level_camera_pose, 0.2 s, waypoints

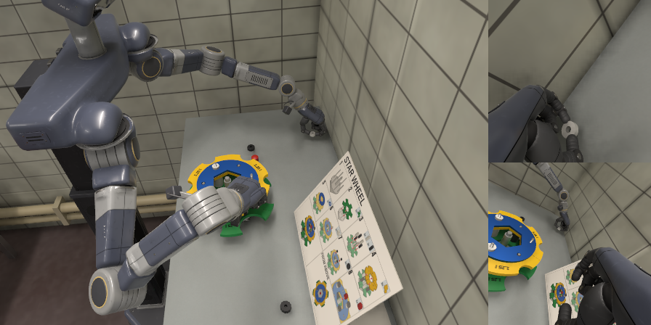R -48 661 533, 9 98 19, 42 -21 88, 22, tips 17 21 107, 17 72 108, 6 44 74, -10 40 66, -21 39 60. L 209 942 1122, 0 100 0, -94 0 34, 9, tips 17 -30 107, 18 -63 108, 6 -44 66, -10 -40 59, -21 -40 54. Base. Camera 974, -5 69 72, 100 7 0
R488665383509598519542479588022t500500500i500500500m500500500r500500500l500500500 L552736530500600500406500534009t500500500i500500500m500500500r500500500l500500500 B500500500

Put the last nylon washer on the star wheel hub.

Rm500500499l499500499 L545730521500600500406500534000t500494497i501507497m500500497r500499497l500499498
